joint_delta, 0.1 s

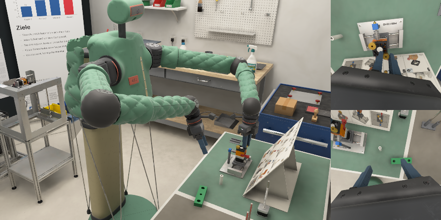R joints 103 48 -115 135 -122 71 71, 617 -140 201, 42 4 -91, 38 -92 14, 81. L joints 82 38 -93 105 -99 84 -129, 744 94 136, 0 0 -100, 31 95 0, 17. Torso joints 773. Base. Camera 1040 -1224 900, -46 79 -41, 86 51 1

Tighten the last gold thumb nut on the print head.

R499500500500499500500500 L510500485499506489236494 T501 B500500500
